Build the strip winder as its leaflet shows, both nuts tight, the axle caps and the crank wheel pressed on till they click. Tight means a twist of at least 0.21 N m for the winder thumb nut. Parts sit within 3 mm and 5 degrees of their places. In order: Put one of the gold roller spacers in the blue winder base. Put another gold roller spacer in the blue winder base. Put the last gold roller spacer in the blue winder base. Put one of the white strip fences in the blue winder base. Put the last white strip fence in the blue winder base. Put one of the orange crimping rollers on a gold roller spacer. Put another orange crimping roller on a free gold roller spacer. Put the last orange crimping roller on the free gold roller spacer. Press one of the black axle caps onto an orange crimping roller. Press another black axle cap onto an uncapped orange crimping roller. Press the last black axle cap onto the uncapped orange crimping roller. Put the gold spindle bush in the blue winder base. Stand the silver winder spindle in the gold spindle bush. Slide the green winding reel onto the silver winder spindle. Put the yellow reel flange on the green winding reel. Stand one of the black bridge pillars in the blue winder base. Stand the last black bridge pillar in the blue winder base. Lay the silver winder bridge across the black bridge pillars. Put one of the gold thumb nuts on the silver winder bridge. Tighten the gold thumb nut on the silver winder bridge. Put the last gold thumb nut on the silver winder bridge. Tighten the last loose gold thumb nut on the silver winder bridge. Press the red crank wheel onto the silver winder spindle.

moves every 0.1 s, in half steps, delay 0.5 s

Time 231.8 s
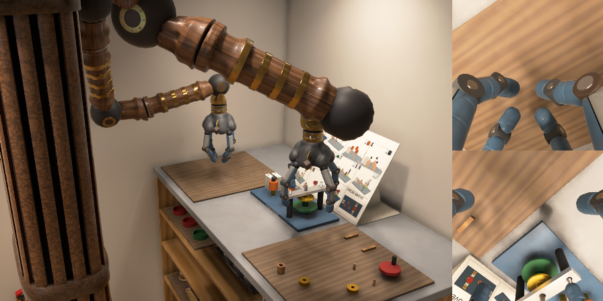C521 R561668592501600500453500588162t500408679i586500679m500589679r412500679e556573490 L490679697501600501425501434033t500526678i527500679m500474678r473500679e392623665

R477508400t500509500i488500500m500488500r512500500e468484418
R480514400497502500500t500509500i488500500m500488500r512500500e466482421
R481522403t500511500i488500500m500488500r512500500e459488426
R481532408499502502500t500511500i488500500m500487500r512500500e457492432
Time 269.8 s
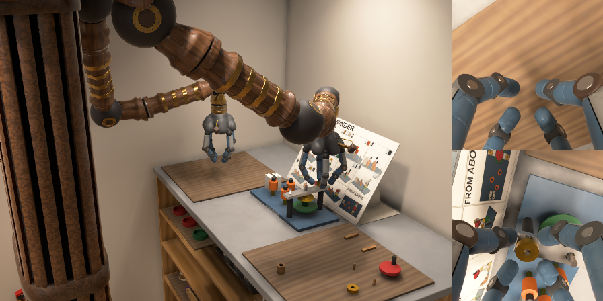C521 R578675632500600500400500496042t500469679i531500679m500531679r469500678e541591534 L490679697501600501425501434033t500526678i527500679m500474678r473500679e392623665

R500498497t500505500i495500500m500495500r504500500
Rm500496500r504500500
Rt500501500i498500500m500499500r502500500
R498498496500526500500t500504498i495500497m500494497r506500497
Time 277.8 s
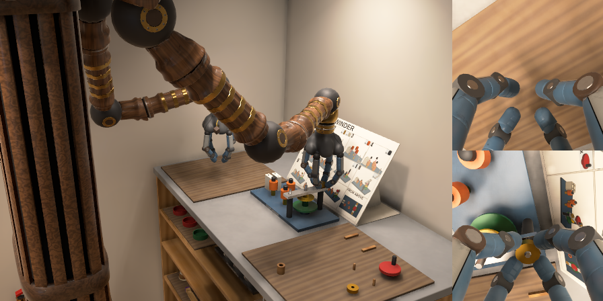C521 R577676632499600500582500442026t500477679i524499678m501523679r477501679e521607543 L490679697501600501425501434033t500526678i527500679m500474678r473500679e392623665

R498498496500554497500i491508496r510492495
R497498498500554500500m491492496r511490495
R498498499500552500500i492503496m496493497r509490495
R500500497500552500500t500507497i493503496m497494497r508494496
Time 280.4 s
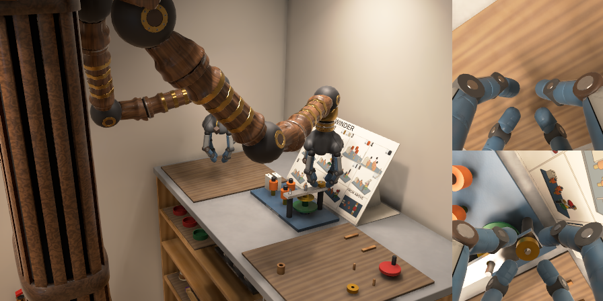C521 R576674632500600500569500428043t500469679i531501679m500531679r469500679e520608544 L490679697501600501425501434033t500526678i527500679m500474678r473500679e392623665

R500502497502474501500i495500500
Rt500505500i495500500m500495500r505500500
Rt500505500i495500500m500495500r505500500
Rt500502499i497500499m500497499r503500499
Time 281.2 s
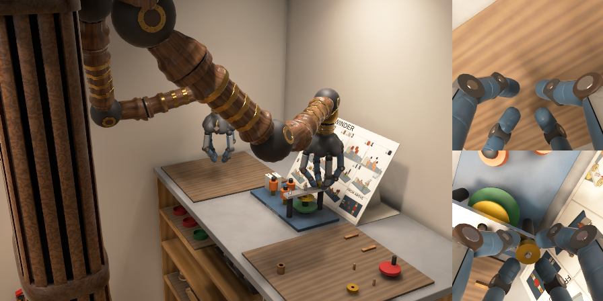C521 R577676631500600500599500512032t500475679i526500679m500526679r474500679e524605541 L490679697501600501425501434033t500526678i527500679m500474678r473500679e392623665

R498496496500552500500t500508496i488503494m498488495r511498495
R498498496500552500500i488505494m496489495r511496495
R498498496500552500500t500507496i489507494r510495495
R498498496500552500500t500506497i490506495m494491495r509494495
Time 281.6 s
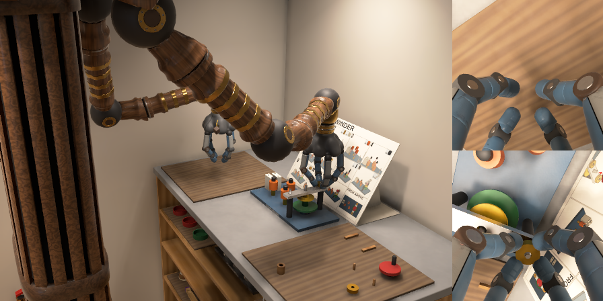C521 R577676631500600500600500507025t500478678i522499678m500523678r478501678e525605541 L490679697501600501425501434033t500526678i527500679m500474678r473500679e392623665

R498498496498554499500i490507495m494490495
R498498496498554499500m493490495r509493496
R499498494500552500500i490508495
R498498496500552500500m492490495r510495495e498498506
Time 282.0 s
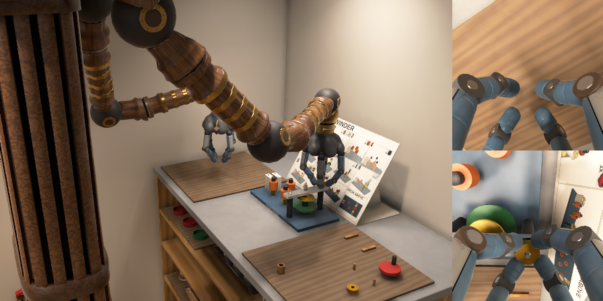C521 R577676632499600500593501464024t500478678i522497678m503522678r478503678e523606542 L490679697501600501425501434033t500526678i527500679m500474678r473500679e392623665

R498500496501552498500i490504495m497491496
R498500496500552500500
R498498496500554500500
R500500497498554499500i490507495m495491495r508495496
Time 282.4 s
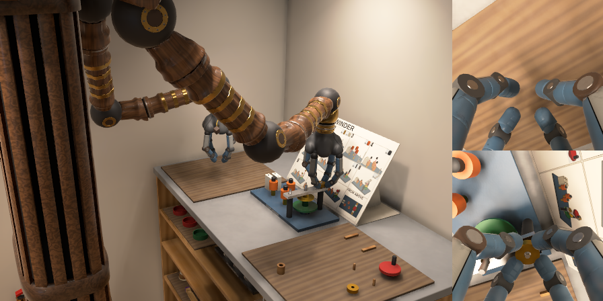C521 R577676632499600500572501431025t500478678i522500678m501522678r478500678e520607544 L490679697501600501425501434033t500526678i527500679m500474678r473500679e392623665

R498500496498554499500
R498498496500552500500i490502495r508498496
R500498497500552500500
R500498497500538500500t500508496i488503494m496490495r509497495
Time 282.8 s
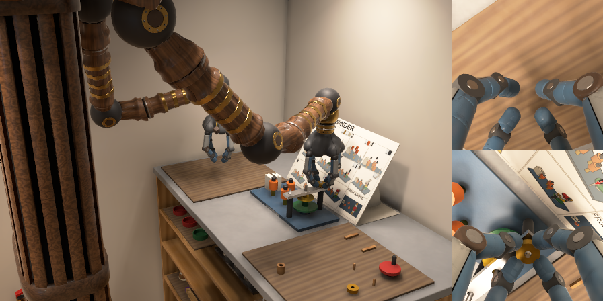C521 R577676632499600500540501408025t500478678i522498678m501522678r478500678e518608545 L490679697501600501425501434033t500526678i527500679m500474678r473500679e392623665

Ri488505494r510495495
Ri488502494m499490496
Rt500509495m500490495r511494495
Rt500508496i489501495m500491496r510496496
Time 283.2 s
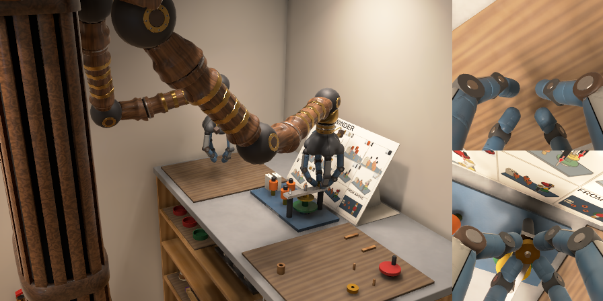C521 R577676632499600500501500400025t500478678i523500678m500522678r478500678e516609547 L490679697501600501425501434033t500526678i527500679m500474678r473500679e392623665

Rt500504498i495501498m500496498r504498498
R498496496t500499500i501500500m499500500r500502500
Rm500501500r499502500
Rt500498500i501500500m500502500r498502500
R500496497t500498499i502500499m500502499r498501499
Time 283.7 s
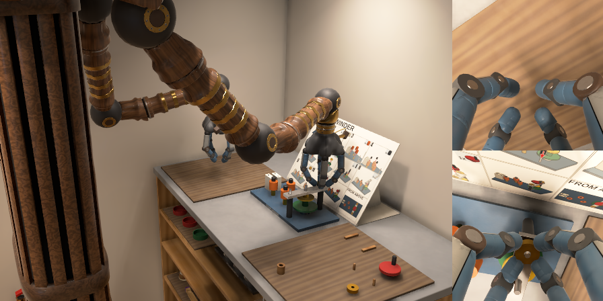C521 R577676632499600500489500401025t500477678i522501678m498521678r478501678e515609548 L490679697501600501425501434033t500526678i527500679m500474678r473500679e392623665

R500494497t500496500i504500500m500504500r496501500
R498494496501476498500t500494500i506500500m501506500r494500500
R498494496501444498500i506499501m501506501e519490492
R500494497500426500500m501504501r496499501
R502494497500422500500
R500498497500422500500
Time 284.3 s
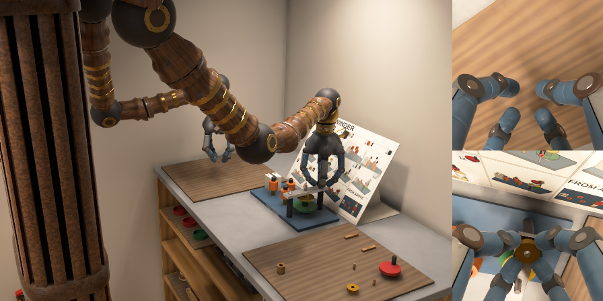C521 R577676632499600500489500401030t500475678i524501678m498524678r476501678e515609547 L490679697501600501425501434033t500526678i527500679m500474678r473500679e392623665

R498500496500422500500m501501500
R498502496502422501500
R500502497502424501500i499500500m500499500r501500500
R500502497500446500500t500504500i495500500m500496500r505500500
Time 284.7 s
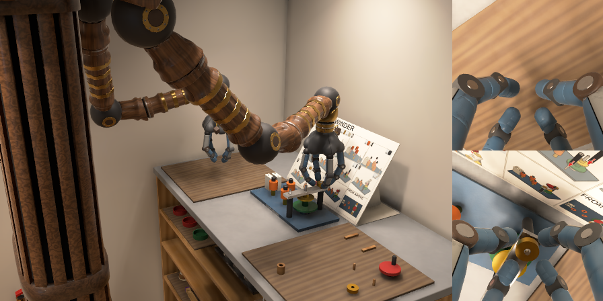C521 R577675632500600500517500401041t500469678i530501679m499529678r470501678e517609545 L490679697501600501425501434033t500526678i527500679m500474678r473500679e392623665

R498502496
Rt500504500i494500500m500495500r505500500
Rt500504500i495500500m500495500r505500500
R500498497500500500500t500504500i496500500m500495500r504500500
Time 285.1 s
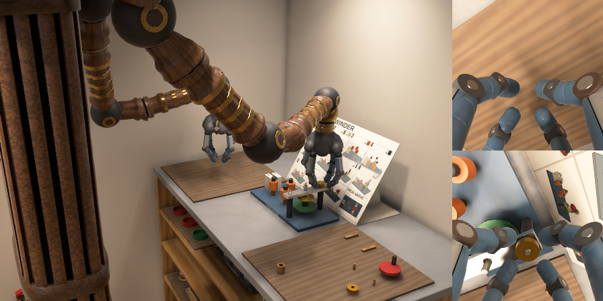C521 R577675632500600500575500434042t500469678i531500679m500531679r469500679e520608543 L490679697501600501425501434033t500526678i527500679m500474678r473500679e392623665

Rt500502500i498500499m500499499r501500499
R498498496500516500500t500503498i491500495m500493496r507500496
R498498496500538500500t500505496i488500493m500490494r511500494e502496507
R500498497500550500500t500503498i491500496m500494497r507500497
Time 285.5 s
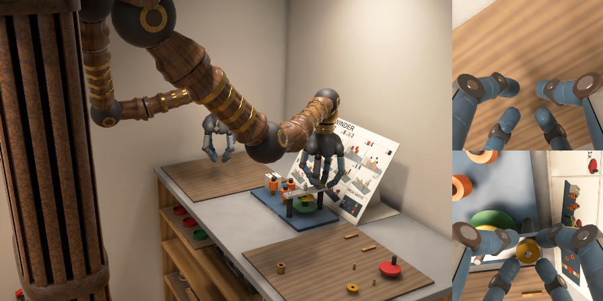C521 R577676631500600500589500454035t500473678i526500679m500527679r474500679e521607543 L490679697501600501425501434033t500526678i527500679m500474678r473500679e392623665

R500496497500552500500t500505497i488501494m499491495r510499495
R497496498500552500500t500510495i483502491m499486493r516498491
R497498498501552498500t500511494i481504490m498484492r518497490
R497498498501552498500t500511494i480505489m497484491r518495489
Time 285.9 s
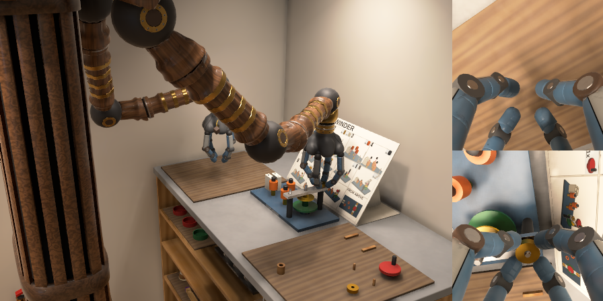C521 R577676631500600500586500450028t500476678i524500679m500523678r477500678e521607543 L490679697501600501425501434033t500526678i527500679m500474678r473500679e392623665

R500498497500552500500t500513493i478507487m495481489r520492488
R500498497500552500500t500515492i476509486m493479488r523490487
R497496498500554500500t500516491i476512485m491478487r524487485
R497496498500554500500t500515492i477515486m489479487r524485485
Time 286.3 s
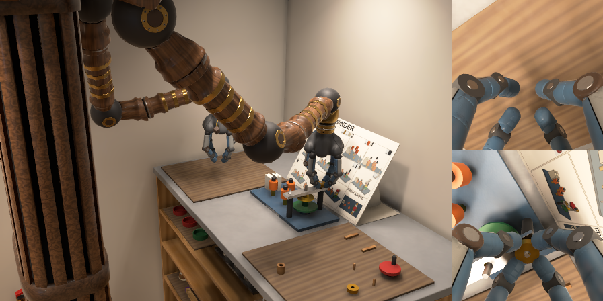C521 R577676632499600500561500421024t500477677i522497678m502521677r479503677e519608545 L490679697501600501425501434033t500526678i527500679m500474678r473500679e392623665

R497496498500552500500i478517486m487480488r524481485e498496509
R497496498500538500500t500515492i479513487m486481489r523479486
Ri480510487m487484490r523477485
Ri486499492m490487492r522478486
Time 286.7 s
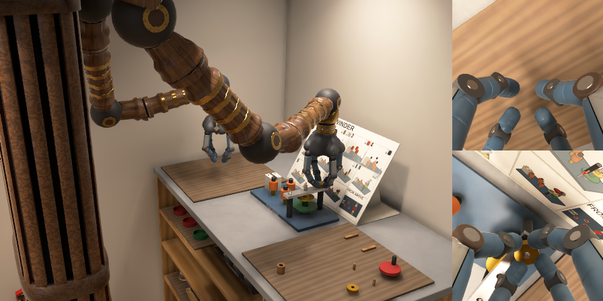C521 R577676632499600500526500403022t500478677i520493677m506520676r480507677e517609546 L490679697501600501425501434033t500526678i527500679m500474678r473500679e392623665

R496498505i496492499m492489493
Rt500517491i497496499m496491495r520486487
Rt500507496i498496499m501496498r509496495
R499500504501500498500t500499500i498500499m504501501r500504500
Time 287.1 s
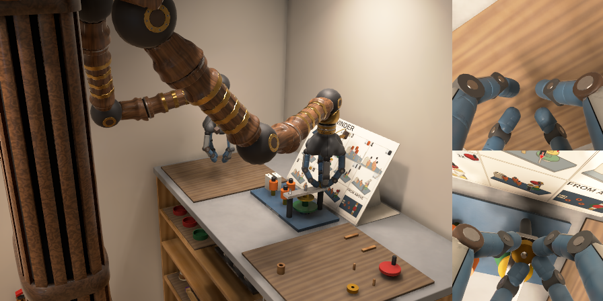C521 R577676631499600500490500400022t500475678i516507675m502517675r480509676e516609547 L491679697501600501425501434033t500526678i527500679m500474678r473500679e392623665

Rt500498500i499499499m503502501r499504500
R499500502t500497501i500499499m503502501r499502500
Rt500497501i501498499m503501500r498501500
Rt500496500i503498499m503503500r497500500
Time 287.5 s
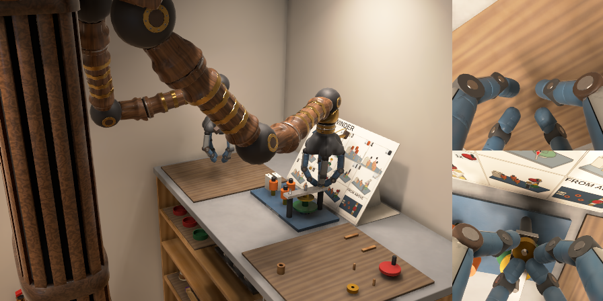C521 R577676631499600500489500401022t500474679i514511673m494515673r480502677e516609547 L490679697501600501425501434033t500526678i527500679m500474678r473500679e392623665

R498500499i512495503m504508502r492497501
R498498499i516494505m504511503r493495501
R498494499500482500500i518488506m503511503r494495501
R498492496500462500500i509491504m501505502r497496501
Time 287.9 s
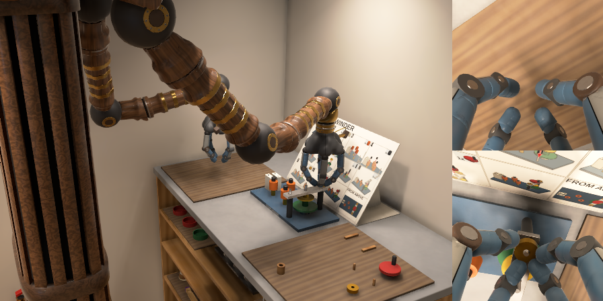C521 R577675632500600500488500401027t500473679i514513673m496519675r478507677e515609547 L490679697501600501425501434033t500526678i527500679m500474678r473500679e392623665

R498494496500450500500i502495502
R498496496500448500500
R500498497502448501500i498500500
R500500497502448501500
